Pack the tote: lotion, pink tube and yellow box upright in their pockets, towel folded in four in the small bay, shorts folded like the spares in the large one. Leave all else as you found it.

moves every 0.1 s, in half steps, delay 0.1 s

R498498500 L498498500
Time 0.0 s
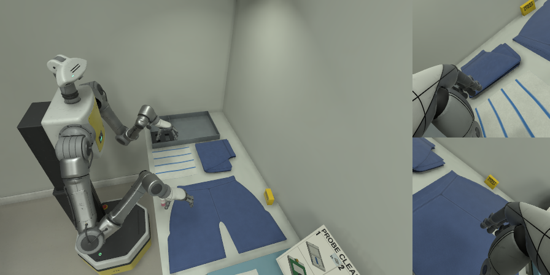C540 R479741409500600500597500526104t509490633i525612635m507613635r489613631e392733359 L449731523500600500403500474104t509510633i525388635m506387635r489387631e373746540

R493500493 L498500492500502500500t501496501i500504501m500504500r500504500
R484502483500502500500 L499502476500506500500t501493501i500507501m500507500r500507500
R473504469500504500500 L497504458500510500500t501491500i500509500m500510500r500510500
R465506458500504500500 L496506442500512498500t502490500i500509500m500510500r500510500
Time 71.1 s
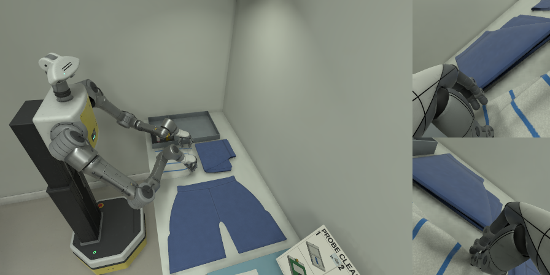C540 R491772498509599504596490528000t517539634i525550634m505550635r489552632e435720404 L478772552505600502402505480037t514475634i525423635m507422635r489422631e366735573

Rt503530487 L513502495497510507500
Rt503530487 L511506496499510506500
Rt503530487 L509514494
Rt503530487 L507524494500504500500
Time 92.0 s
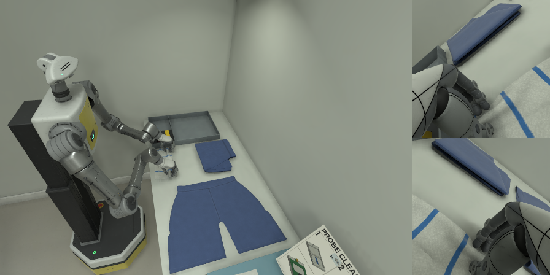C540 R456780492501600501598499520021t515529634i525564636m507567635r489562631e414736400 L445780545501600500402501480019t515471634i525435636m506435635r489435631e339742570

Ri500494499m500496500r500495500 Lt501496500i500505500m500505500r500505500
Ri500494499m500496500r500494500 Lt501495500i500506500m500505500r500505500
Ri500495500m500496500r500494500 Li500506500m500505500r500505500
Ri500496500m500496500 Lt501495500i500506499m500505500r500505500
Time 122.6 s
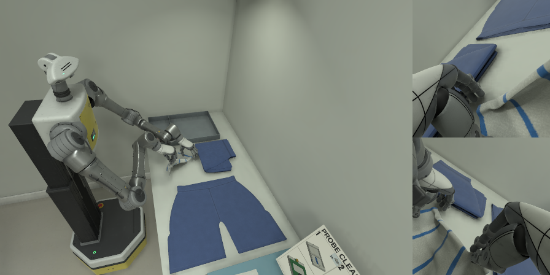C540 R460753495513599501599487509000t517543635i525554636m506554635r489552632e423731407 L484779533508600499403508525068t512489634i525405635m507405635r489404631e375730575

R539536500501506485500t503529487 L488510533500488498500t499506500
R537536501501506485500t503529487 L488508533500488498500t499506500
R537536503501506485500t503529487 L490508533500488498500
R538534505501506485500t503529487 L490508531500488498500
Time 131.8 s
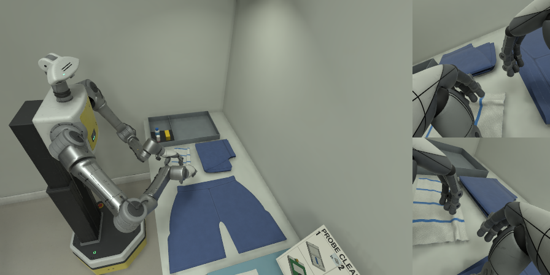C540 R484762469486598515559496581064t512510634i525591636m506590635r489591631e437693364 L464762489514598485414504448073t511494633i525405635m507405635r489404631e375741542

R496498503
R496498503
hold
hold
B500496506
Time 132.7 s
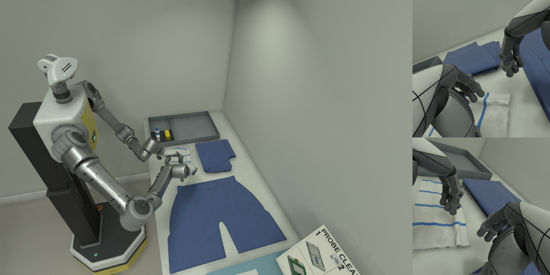C540 R485762473486598514554496584064t512510634i525591636m506590635r489591631e443693365 L465762492515598486418504444073t511494633i525405635m507405635r489404631e373741540

B504461557
B505457564
B506452571
B507449576
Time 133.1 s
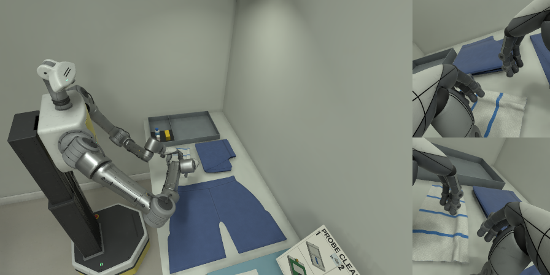C540 R488762486483598511536496593064t512510634i525591636m506590635r489591631e472693372 L465762500517598489431504428073t511494633i525405635m507405635r489404631e365741528

B507447579
B507446580
B507446580
R496498501 B506448578
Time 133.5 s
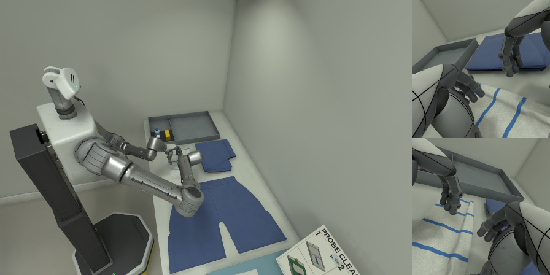C540 R490762499481598507516496599064t512510634i525591636m506590635r489591631e493693383 L464762508519598493447504415073t511494633i525405635m507405635r489404631e361741517

B506450574
B506454568
B505458561
B503464553
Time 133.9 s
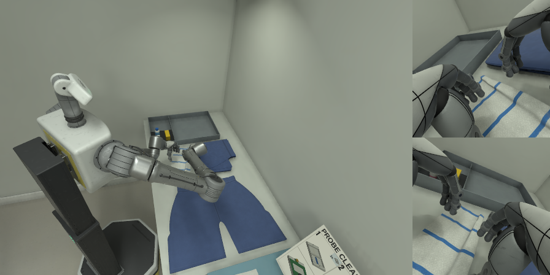C540 R488762513480598503494496600064t512510634i525591636m506590635r489591631e517693401 L461762516520598497466504406073t511494633i525405635m507405635r489404631e358741503

B503470545
B502477534
B501485523
B500493511
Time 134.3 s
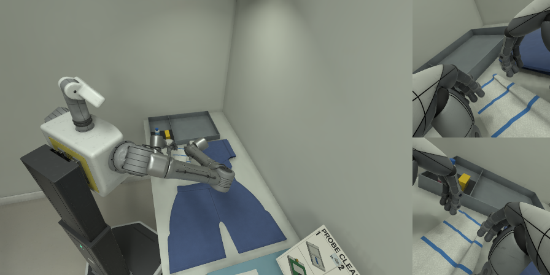C540 R485762521479598501482496598064t512510634i525591636m506590635r489591631e529693414 L458762521520598500478504403073t511494633i525405635m507405635r489404631e358742493

hold
hold
hold
hold
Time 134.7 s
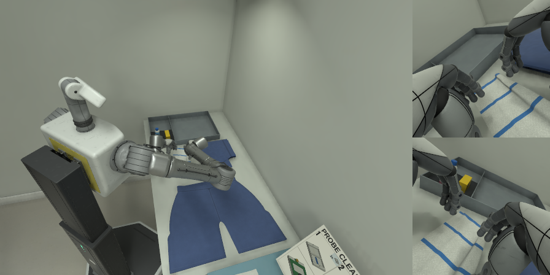C540 R484762522480598501481496598064t512510634i525591636m506590635r489591631e531693416 L457762521520598500479504402073t511494633i525405635m507405635r489404631e358742492

R500506498t500501500m500499500r500499500 L502506498t500498500i500501500m500501500
R498516498t501505501i500496500m500496500r500496500 L504516497t501494500i500505500m500504500r500504500
R497526496t501508501i500493500m500495500r500495500 L504526497t501491500i500508500m500508500r500507500
R499532496t501505500i500495500m500495500r500495500 L505530497t502490500i500510500m500510500r500510500
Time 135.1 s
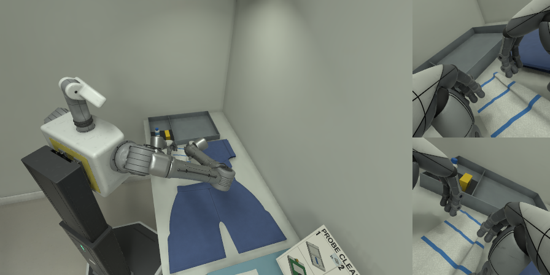C540 R485764522479598501481496598059t512513634i525588636m506588635r489589631e530694416 L458765521520598500479504402066t512490633i525408635m507407635r489406631e358742491

R499536494t501504500i500495500m500495500r500495500 L507534494t501495500i500505500m500510500r500511500
R497536495t501504500i500496500m500495500r500495500 L507536496t500497500i500505500m500505500r500505500
R497538496t500502500i500498500m500499500 L505536497t500497501i500505500m500503500r500504500
R498538498t501511498i500493499m500497499 L504536499i500504500e500500500
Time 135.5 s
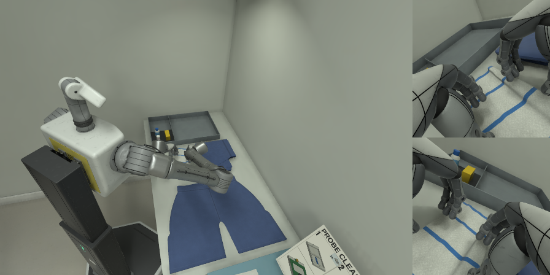C540 R485773521479598500481496598046t513519634i525582636m506582635r489582631e528698415 L460773520520598500479504402050t513483633i525416635m506418635r489417632e358742489

R498536498t500501500i500499500m500499500 L502534500t500501500i500500501m500500501e498500502
R497532496 L498530500t500494499i500503500m500503500
R497522496 L498522498t500498500i500501500m500501500
R498514498 L498514498t500496499i500503499m500502499r500503500
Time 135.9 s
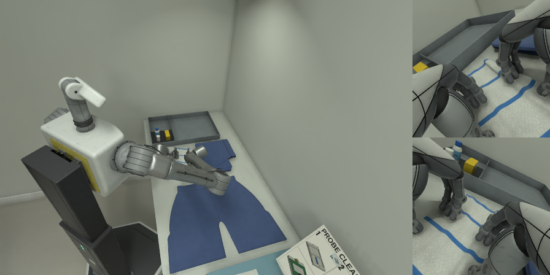C540 R485779521479598501481495598042t514522634i525580636m506581635r489581631e526702416 L461780520520598500479505402043t514479634i525420636m506420635r489418632e358743489

R498516498 L498514500t500500501i500499500m500499500r500501500
Rt499497500 Lt500501501
L498512502t500502501r500499500
Rt499497501 Lr500499500
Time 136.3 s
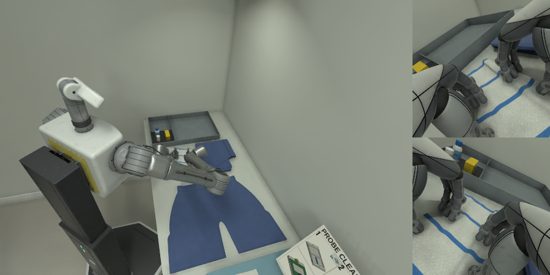C540 R485780521480598500481496598042t514522633i525580636m506580635r489581631e525702417 L461780520520598500479504402042t514478634i525420635m506420635r489420632e358743489

Rt500499501i500498500m500499500r500498500 Lt500500501i500502500m500501501r500502500
Rt500502501i500494500m500496500r500495500 L498514500t501496501i500505500m500504501r500505500
R499514496502500502500t500503501r500495500 L498514500504498499500i500505500m500505500r500505500
Ri500494500m500496501r500495500 Lt501495500i500505500m500506500r500506500
R498516498504500501500t501504500i500494500m500496500r500495500 L498516502504500499500t501495500i500505500m500506500r500506500
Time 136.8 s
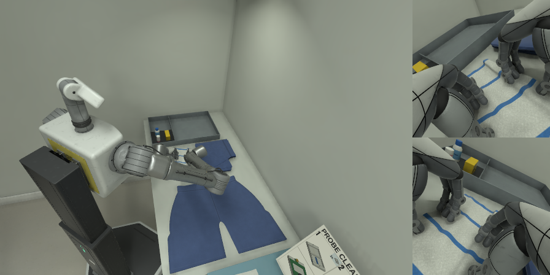C540 R485779521480598500481496598037t514523634i525575636m506577635r489577631e525702417 L461780520521598500479504402037t514477634i525424635m507423636r489424632e358743489

R498516498t501504500i500494500m500495500r500495500 L498514502t501495500i500505500m500505500r500506500
Rt500500499i500494500m500495500r500495500 Li500505500m500505500r500506500
Rt500499500i500494500m500495500r500495500 L498514502504498501500t500501500i500505500m500505500r500506500
R498516498504500501500i500494500m500495500r500495500 Li500505500m500505500r500506500
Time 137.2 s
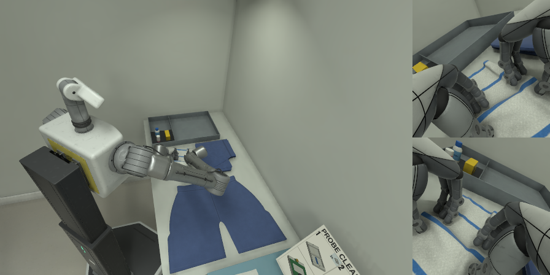C540 R485780520480598501481495598029t514525634i525568636m506572635r489571631e525703416 L461780520521598501479505402027t515473634i525430636m507430635r489431632e358743489

Rt500499501i500494500m500496500r500495500 L496514501504500499500i500506500m500505500r500506500
R497514496504500501500t500499501i500494500m500495500r500495500 L496514501506500499500i500506500m500505500r500506500
R498514498505500503500i500493500r500495500 Li500506500m500505500r500506500
R498516498505500503500i500493499m500495500r500495500 L496514501504500499500i500506500m500505500r500506500
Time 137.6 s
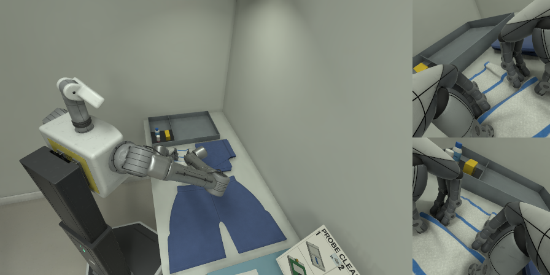C540 R485779520480598503481493598023t514525633i525561636m506566635r489564631e525703415 L461780520521598503479508402021t515474634i525437636m507436635r489439632e358743488

R498516498504500501500i500493498m500495500r500495500 L496514501504500499500i500506500m500505500r500506500
R497516496504500501500i500495499m500495500r500495500 Li500506499m500505500r500506499
Rm500495500r500495500 L496514503504500499500i500507499m500505500
R498516498504500501500m500495500r500495500 Lm500505500
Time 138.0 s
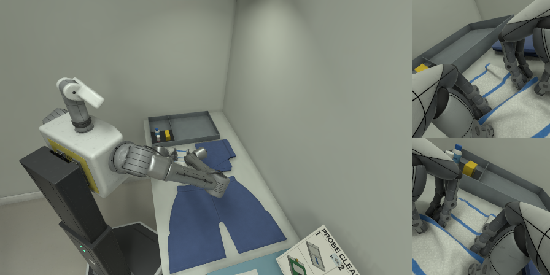C540 R485779520479598505481491598016t514525634i525553635m506560635r489558632e525704414 L461780520522598504479509403013t515473634i525445636m507443635r489447632e357743488

Rm500495500r500495500 Lt500498501i500501500m500502500
Rm500495500 L496514503502498502500t501493500i499501500
Rt500504501i500499500m500500499 Lt501488499i498504499m500502499
Rt501509499i499497499m500499499 Lt501487498i498506498m500503499
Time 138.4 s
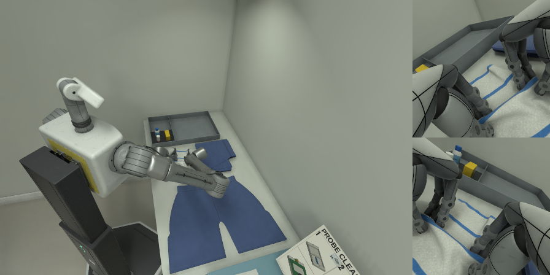C540 R485779520479598506481490598012t514525634i525551635m506554635r489552632e525704414 L461779520522597505479510403007t515471634i525448635m507447635r489449631e357743488

Rt501514498i498495498m500498499 Lt501491498i499506498m500503499
R496516499t501512498i498495498m500497499 Lt500491498m499504500
Rt500507499 Lt501491498
Rt500507499m500498500 Lt501491498m500504499
